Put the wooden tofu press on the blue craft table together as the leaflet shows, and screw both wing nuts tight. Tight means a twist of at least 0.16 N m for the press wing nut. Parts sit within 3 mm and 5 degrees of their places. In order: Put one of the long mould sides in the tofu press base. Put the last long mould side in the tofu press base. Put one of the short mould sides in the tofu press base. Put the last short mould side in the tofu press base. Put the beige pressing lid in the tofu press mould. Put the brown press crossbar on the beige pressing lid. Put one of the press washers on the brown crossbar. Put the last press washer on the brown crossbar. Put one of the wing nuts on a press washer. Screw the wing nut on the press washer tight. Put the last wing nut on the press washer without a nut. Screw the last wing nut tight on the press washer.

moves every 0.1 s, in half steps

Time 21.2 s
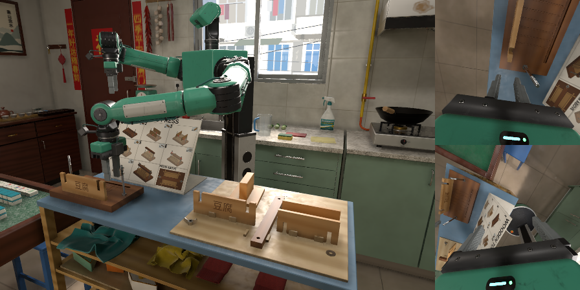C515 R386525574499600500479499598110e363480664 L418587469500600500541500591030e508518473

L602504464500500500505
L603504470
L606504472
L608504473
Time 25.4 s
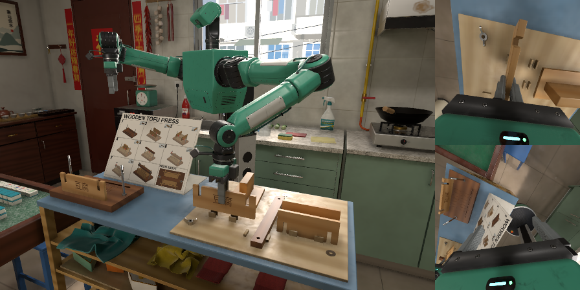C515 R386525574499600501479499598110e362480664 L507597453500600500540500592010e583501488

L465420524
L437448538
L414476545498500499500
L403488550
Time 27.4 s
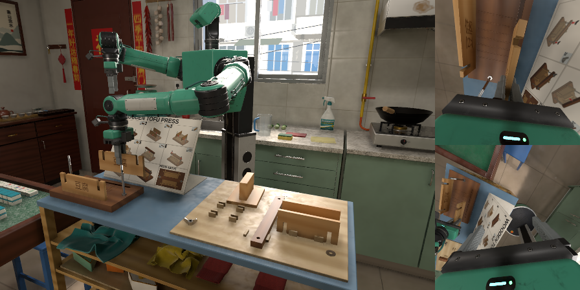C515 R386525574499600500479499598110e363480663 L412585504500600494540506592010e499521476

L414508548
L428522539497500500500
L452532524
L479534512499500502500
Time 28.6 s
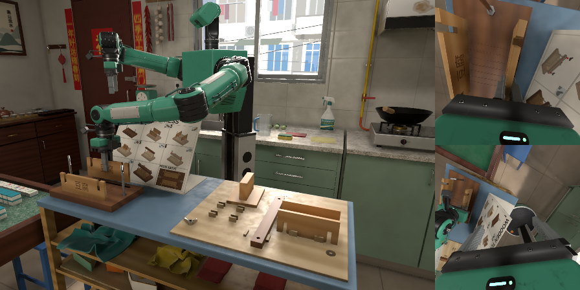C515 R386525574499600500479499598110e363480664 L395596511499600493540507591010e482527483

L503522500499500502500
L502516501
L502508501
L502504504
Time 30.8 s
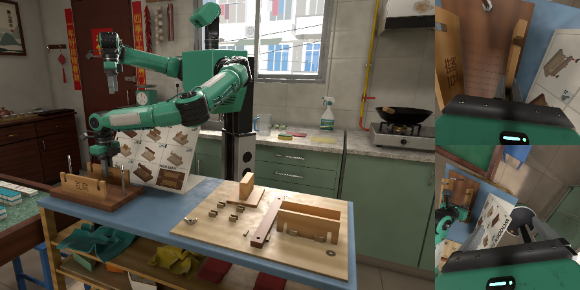C515 R386525574499600500479499598110e363480664 L395601511500600500540500591010e483530484

hold
hold
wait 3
L502498501500500500516
hold
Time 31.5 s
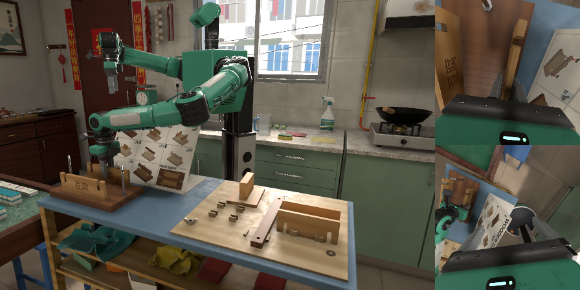C515 R386525574499600500479499598110e363480664 L395601511500600500540500592026e483530484

hold
hold
L502494501
L502478501
L502456501
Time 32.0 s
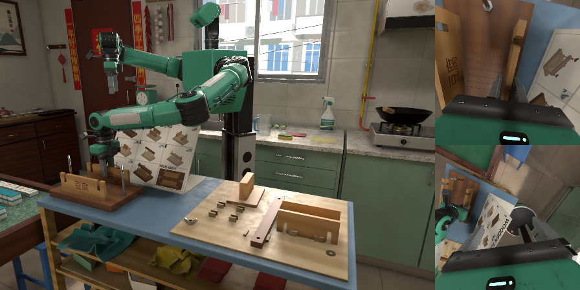C515 R386525574499600500479499598110e363480664 L395599511500600500540500591026e483529484

L508430499
L526420495500500500504
L563446482
L594480471
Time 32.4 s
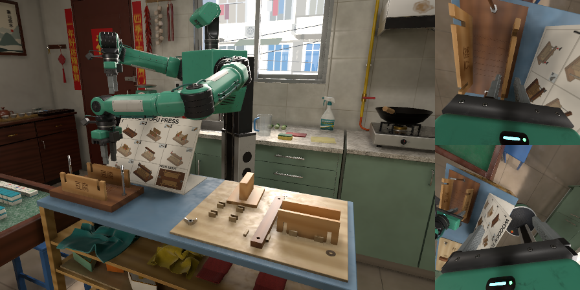C515 R385525574499600500479500598110e362480664 L401586509499600499540501591030e490523479

L609498464
L608502463
L605502466
L604502471
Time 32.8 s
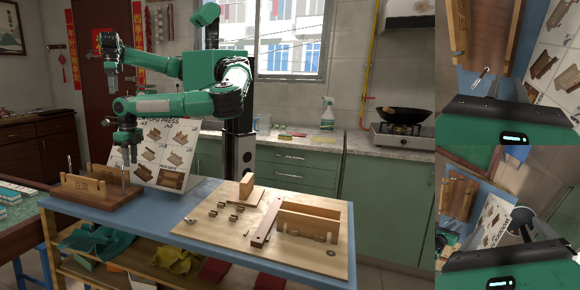C515 R386525574499600500479499598110e363480664 L421586501499600499540501591030e513521473

L606504469
L608508466
L608506463
L608504463501500498504
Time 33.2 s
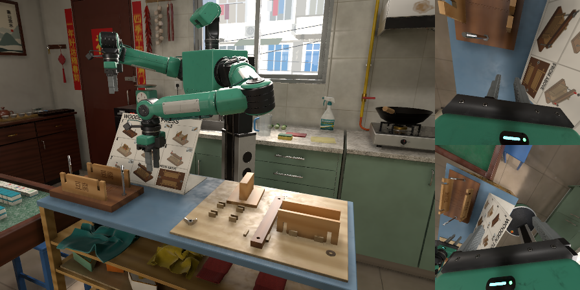C515 R386525574499600500479499598110e362480664 L447587492499600499540501592030e537518472

L607504460
L608504459
L609506462
L608506463
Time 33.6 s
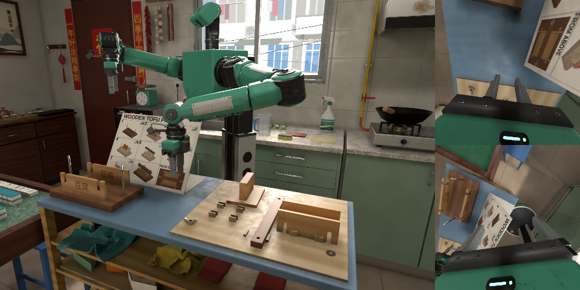C515 R386525574499600500479499598110e362480664 L470589483500600500540500591034e561511477

L607502460
L606498459
L604498461
L605500464
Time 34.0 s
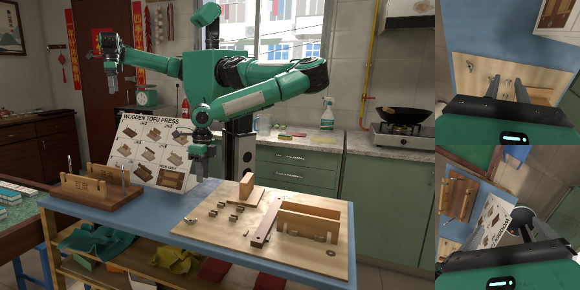C515 R386525574499600500479499598110e362480664 L493589474500600500540500591034e580502486

L604502465e562468547
L604502465498500499504e557472548
L603502462e554472548
L605502464
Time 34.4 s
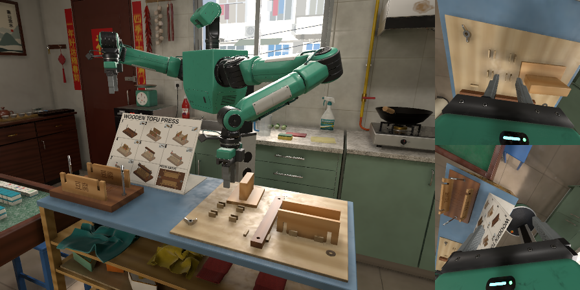C515 R386525574499600500479499598110e362480664 L515590465500600500541500591038e593494497

L604502465500498500500
L604504465
L605504464500500500500
L605502464e523488532
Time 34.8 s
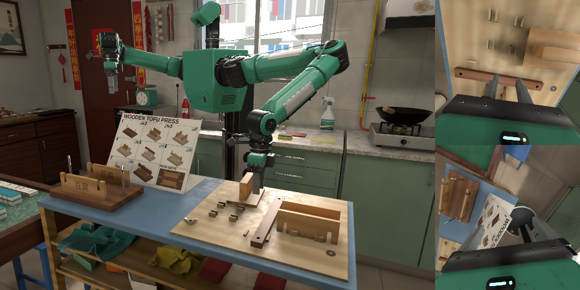C515 R386525574499600500479499598110e362480664 L538592456500600500540500592038e601488506

L609498464e522492531
L609496464e522492531
L605496464e514496521
L595498464e509504512
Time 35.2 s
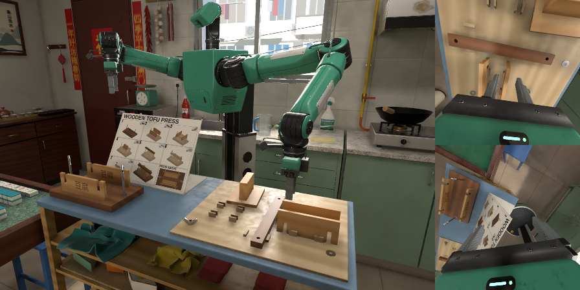C515 R386525574499600500479499598110e362480664 L561592448499600500540500592038e606487513

L573500472
L545502484
L519500494
hold
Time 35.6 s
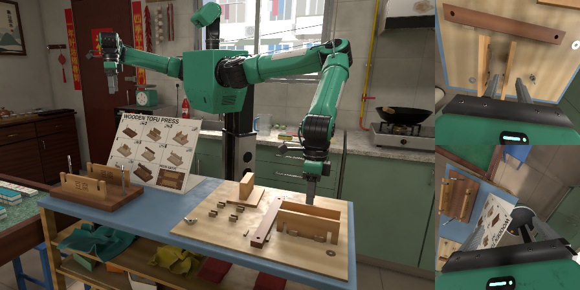C515 R386525574499600500479499598110e362480664 L572592443500600500540500592038e607487514

hold
hold
L502510501
L504524501
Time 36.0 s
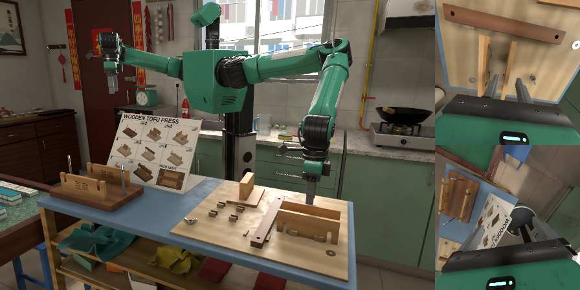C515 R386525574499600500479499598110e362480664 L572593443500600500540500592038e606487514

L506538499
L506546499
L500540503
L499526504
